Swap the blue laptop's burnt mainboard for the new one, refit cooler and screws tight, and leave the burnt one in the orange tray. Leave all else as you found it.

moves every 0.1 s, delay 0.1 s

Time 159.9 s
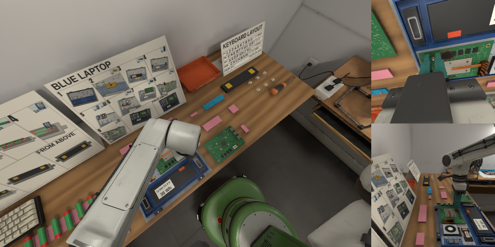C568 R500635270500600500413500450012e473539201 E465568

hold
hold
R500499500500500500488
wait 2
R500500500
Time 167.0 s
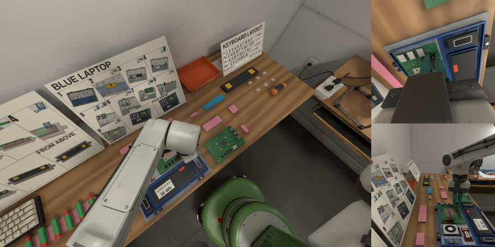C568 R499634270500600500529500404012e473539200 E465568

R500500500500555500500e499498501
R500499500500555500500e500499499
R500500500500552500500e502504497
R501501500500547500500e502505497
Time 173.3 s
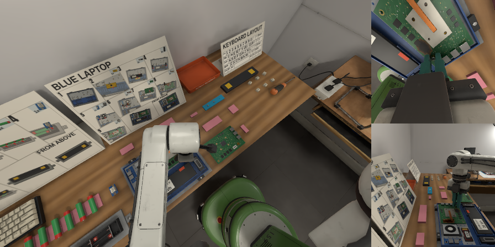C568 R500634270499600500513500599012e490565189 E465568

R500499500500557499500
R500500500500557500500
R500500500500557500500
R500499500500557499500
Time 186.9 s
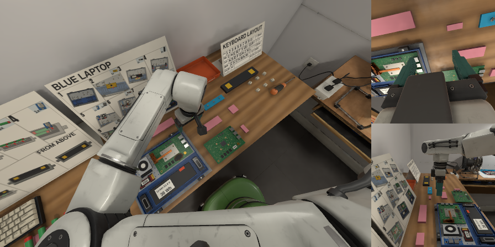C568 R500624296500600501582500558084e470550217 E465568

R468498466
R471499471
R475500474
R479501478
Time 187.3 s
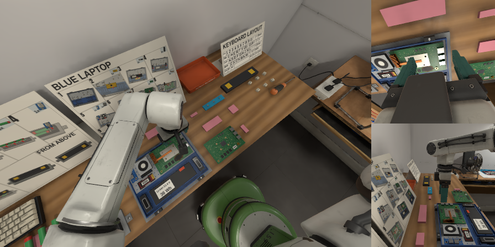C568 R487623282500600500582500558084e474544201 E465568

R482503482
R487505487
R492506491
R497504496
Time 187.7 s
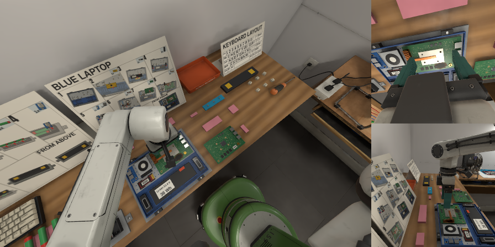C568 R480625275500600500582500558084e477543196 E465568

R499502499
hold
hold
hold
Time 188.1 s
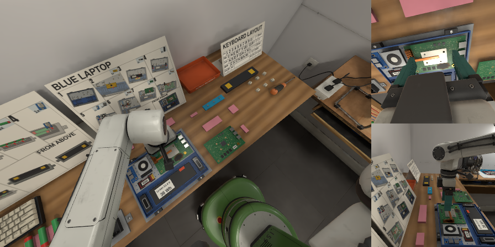C568 R479626275500600500582500558084e477544195 E465568

R500508500
R500516500
R500520500e500509504
R500518500
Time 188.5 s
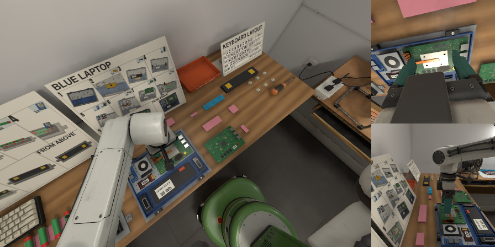C568 R479631275500600500582500558084e477546196 E465568

R500514500
R500510500
R501505500
hold
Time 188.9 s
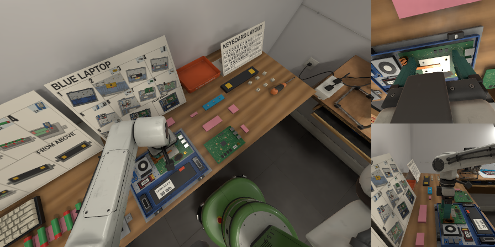C568 R479635275500600500582500558084e478549197 E465568

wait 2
R500500500500500500460
R500500500500500500460
R500500500500500500460
hold
R500499500500500500460
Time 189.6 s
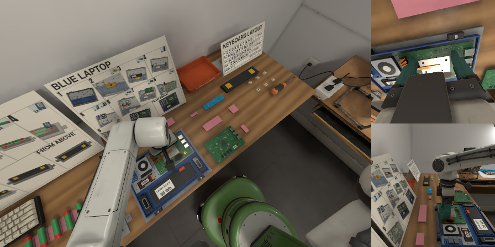C568 R480636275500600500582500558072e478549197 E465568

R500499500500500500490
R500499500500500500490
R500500500500500500490
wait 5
R500497500
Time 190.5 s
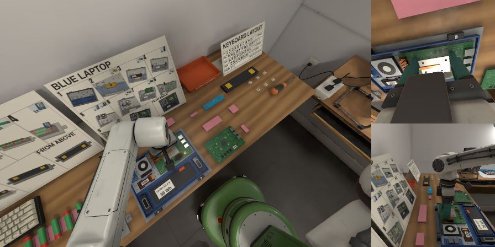C568 R479635275500600500582500558071e478549197 E465568

R500494500
R500489500
R500484501
R497479508
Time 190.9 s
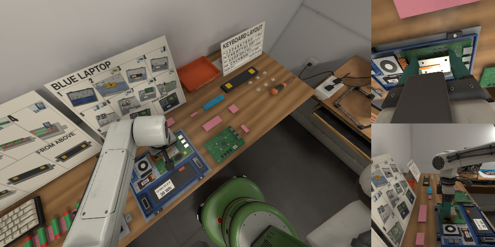C568 R479631275500600500582500558071e477547196 E465568

R492477518
R486483532
R482493543e482499542
R481499547
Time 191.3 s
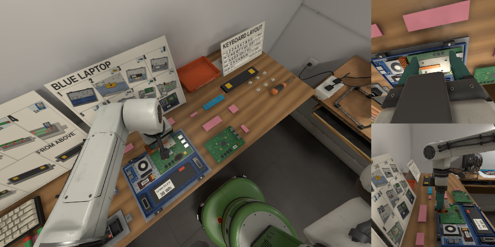C568 R474625287501600500582500558071e472545207 E465568

R481501544
R484507537
R487514530
R493520519
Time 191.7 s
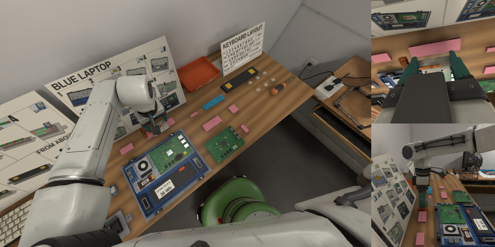C568 R468628303501600500582500558071e468548223 E465568

R497523508
R499523501e502509505
R499518500e502507504
R500513499
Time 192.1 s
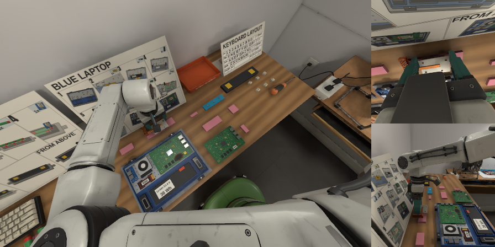C568 R467637305500600500582500558071e469553226 E465568

R501508500
R500504500
hold
hold
R500500499500500500514
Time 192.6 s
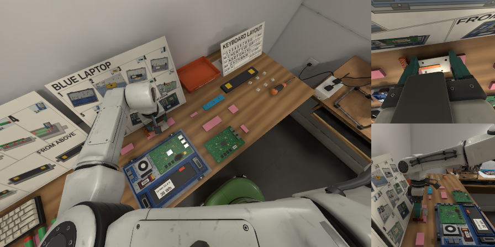C568 R467639305500600500582500558071e469554226 E465568

R500500499500500500513
hold
hold
hold
hold
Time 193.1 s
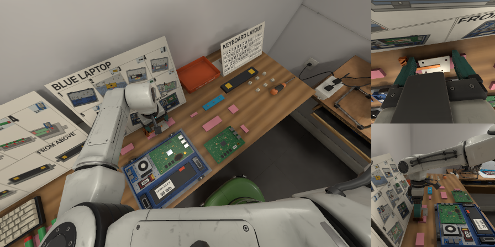C568 R467640305500600500582500558084e469554226 E465568

R501498500
R501494500
R500490500
R499488500
R500491500
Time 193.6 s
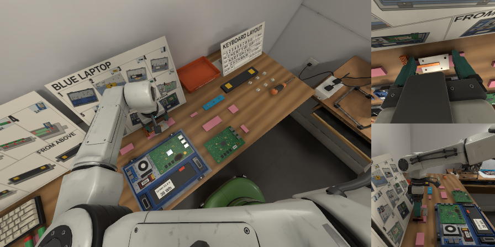C568 R467636305500600500582500558084e469553226 E465568

R500495500
hold
hold
hold
R501492500500500500460
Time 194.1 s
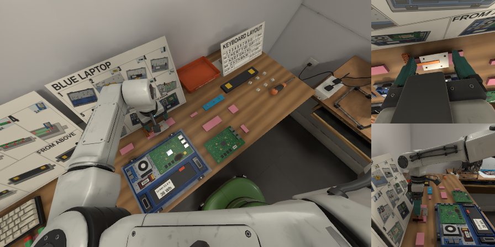C568 R467635305500600500582500558084e469552225 E465568

R503484499500500500460
R511477492500500500460
R521477484500500500460e499485483
R531482476500500500460e501486477
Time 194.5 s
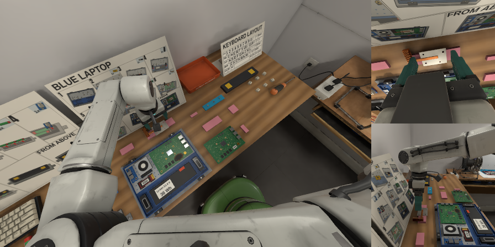C568 R470628303500600500581500558069e468548221 E465568

R538490471500500500463
R539494470
R537495472
R532497475
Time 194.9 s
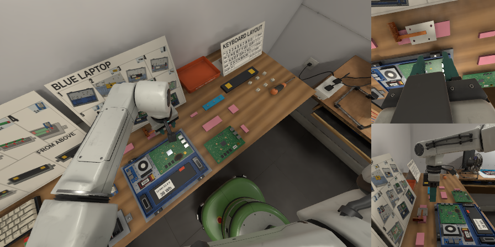C568 R484624291500600501581500558033e471546211 E465568

R528499478
R524500482
R520502485
R515504489e503501495
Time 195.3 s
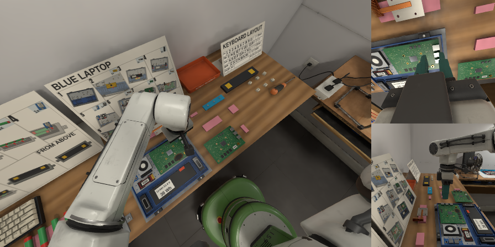C568 R496623283500600501582500558027e473547204 E465568

R510506493
R505504497
hold
hold
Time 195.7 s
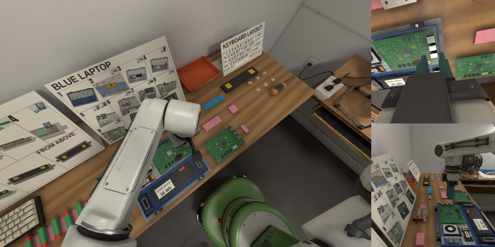C568 R499625280500600500582500558027e474547204 E465568

R500508500
R500516500
R500520500
R500519500
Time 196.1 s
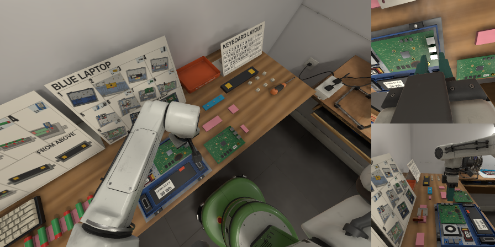C568 R499630280500600500581500558027e475550204 E465568

R500515500
R500510500
hold
hold
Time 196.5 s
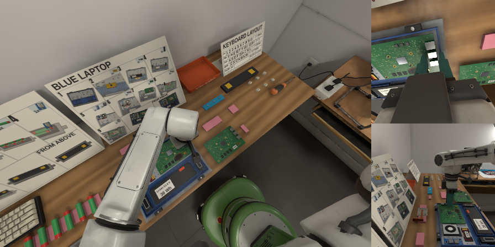C568 R499635280500600500582500558027e475553204 E465568

R500500500
hold
hold
hold
R500499500500500500473
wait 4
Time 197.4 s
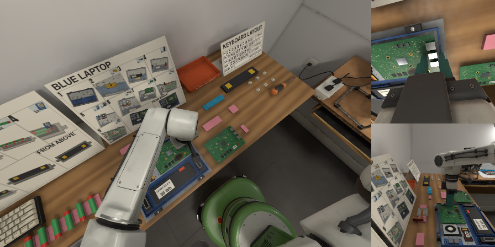C568 R499635280500600500582500558020e475553204 E465568

hold
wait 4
R500498500
R500494500
R501488500
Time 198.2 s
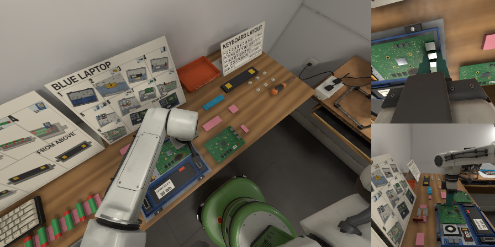C568 R499635280500600500582500558018e475553204 E465568

R502482501
R510477509
R520476518
R531483529e487507543
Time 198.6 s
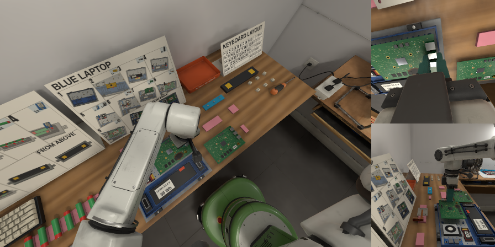C568 R502627282500600500581500558018e473551208 E465568

R538491535e489515557
R542496538e494521563
R542498539e500523564
R542500539e505522565
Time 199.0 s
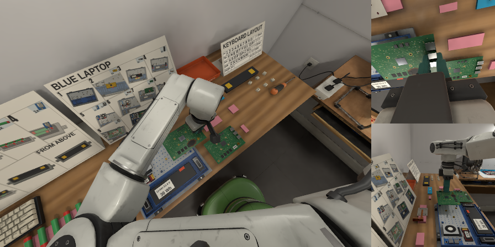C568 R517623297500600500582500558018e470558233 E465568

R542500539e510520565
R542499539e514518564
R542499539e519516563
R541499539e523513561
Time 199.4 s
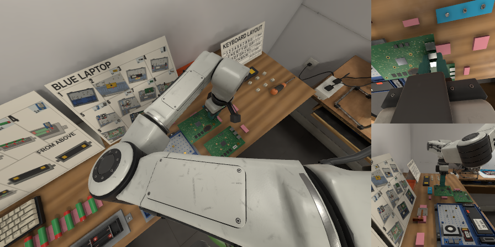C568 R534624313500600500581500558018e475566259 E465568

R540499540e526509558
R537500543e527506554
R533500546e529502551
R525499550e528498546
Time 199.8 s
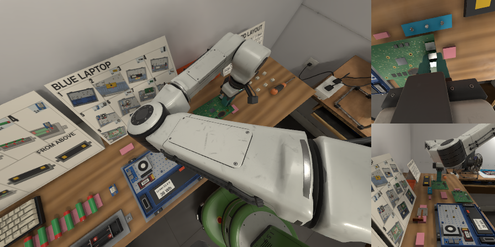C568 R550624330500600500582500558018e487569282 E465568

R516499553e525493541
R500500553
R485500552
R473500550
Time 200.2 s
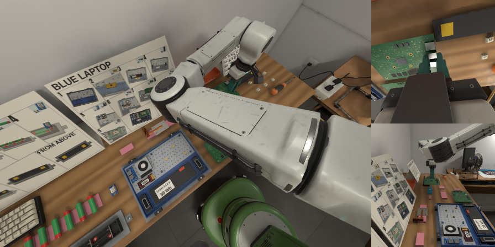C568 R555624352500600499582500558018e495566296 E465568

R468500548e505486515
R467500544e505485515
R469499541e507487515
R472500536e508489514
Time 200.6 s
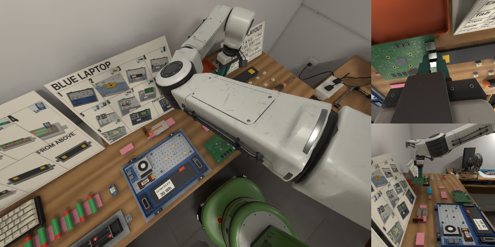C568 R543624370500600499581500558018e498561303 E465568

R475499532
R479499527
R482499522
R485499517
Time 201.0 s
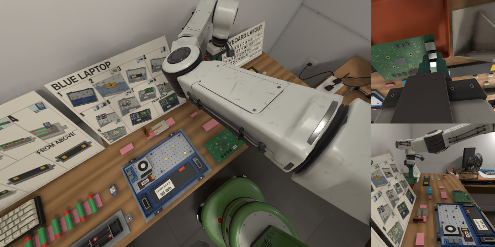C568 R535624383501600500582500558018e502558308 E465568

R489499513
R494500507
hold
R499499500
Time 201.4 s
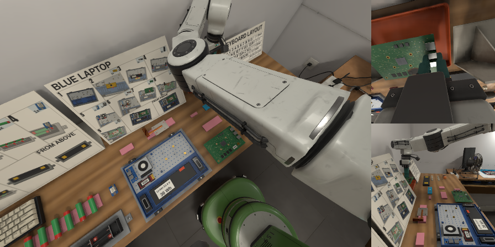C568 R531624387500600500581500558018e504557310 E465568

hold
hold
hold
R500508500
R500517500
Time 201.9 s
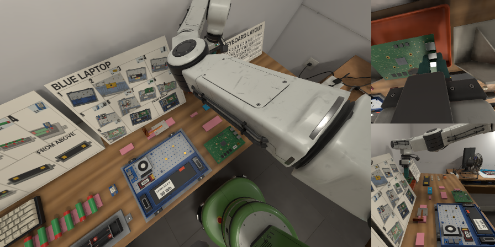C568 R531625388500600500582500558018e504557310 E465568

R500524500
R500525500
R500524499
R500519500
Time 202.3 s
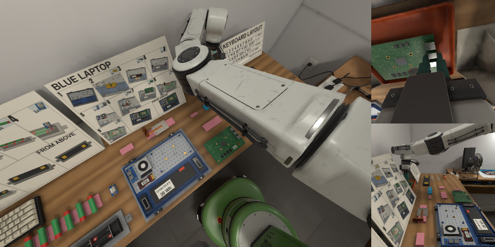C568 R531636387500600500582500558018e507562309 E465568

R500513500
R501508500e503500502
R500504500
hold
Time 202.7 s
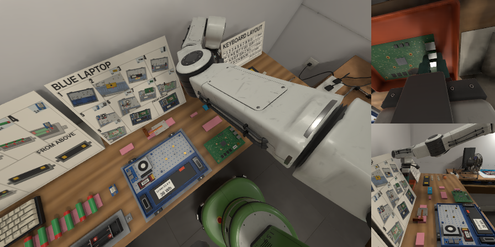C568 R531640388500600500582500558018e508563310 E465568

hold
R500501499500500500514
R500501499500500500509
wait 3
R500500500
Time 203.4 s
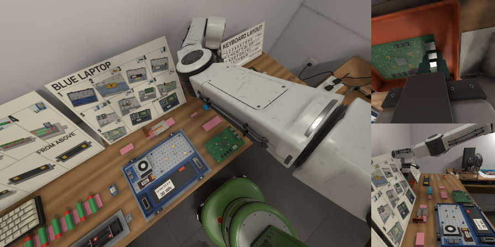C568 R531640387500600500582500558027e508563310 E465568

hold
hold
hold
R500491500
R500481500
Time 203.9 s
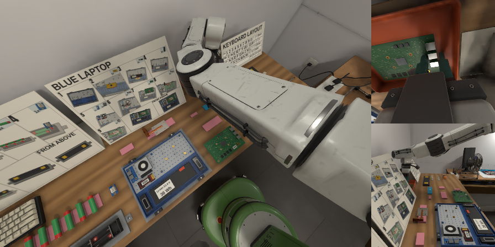C568 R531639387500600500582500558027e508563310 E465568

R500469498
R502463493
R507467477e476491487
R512478460499500500500
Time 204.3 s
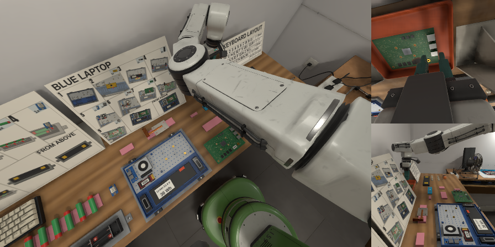C568 R532626384500600501581500558027e501558307 E465568

R515490448
R516497445
R517500444e480513469
R517501445e482511470
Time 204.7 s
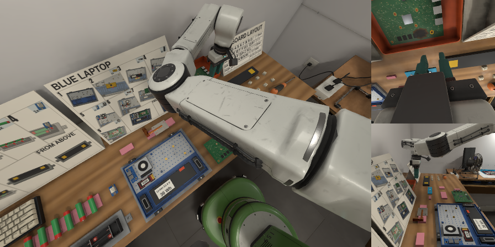C568 R538623362500600501582500558027e491563294 E465568

R517501445e485511471
R517501445e488512472
R516500445e490512472
R517500445e491512473
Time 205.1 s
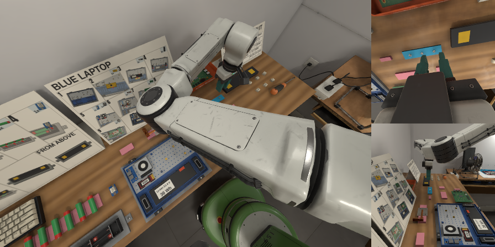C568 R545623340500600501582500558027e485567282 E465568

R517500444e493511474
R517501445e494511475
R516501446e496511477
R516500448e497510479
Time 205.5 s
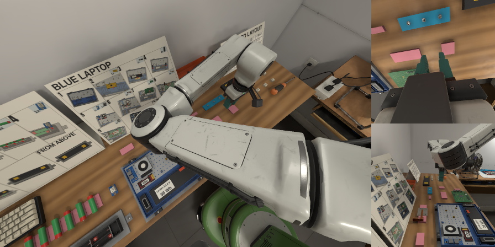C568 R551623317500600501582500558027e483572271 E465568

R515500452e496504485
R514500457e494494494
R511502463e495494497
R509504468e498500494
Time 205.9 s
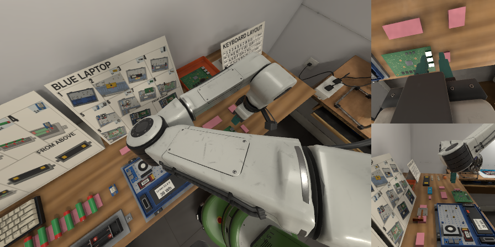C568 R557623300500600500582500558027e481571267 E465568

R508507475
R506509482
R503510489
R501509494
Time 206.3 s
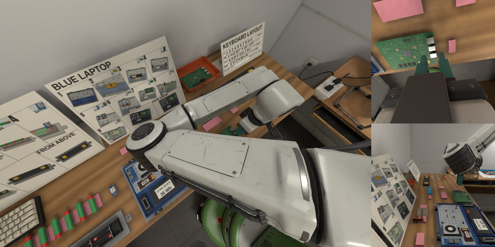C568 R559627291500600500582500558027e481573264 E465568

R501505498
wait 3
R500500500
hold
hold
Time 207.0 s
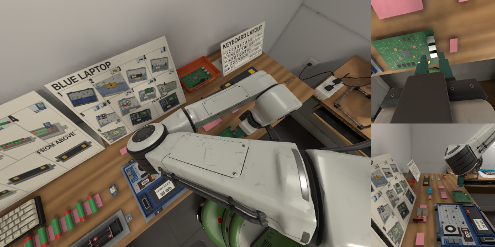C568 R559628291500600500582500558027e481574264 E465568

R500508500
R500516500
R500520500
R500519499
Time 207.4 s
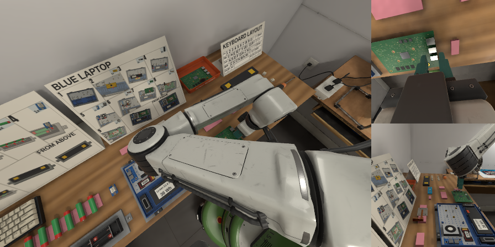C568 R559634291500600500582500558027e482575262 E465568

R500515499
R500510500
hold
hold
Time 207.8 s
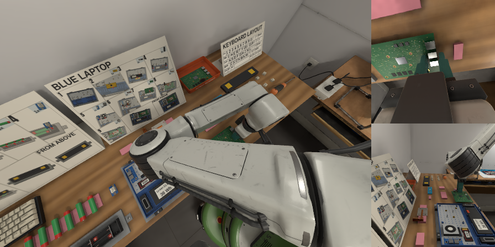C568 R559639291500600500582500558027e482576261 E465568

hold
hold
R500500500500500500473
hold
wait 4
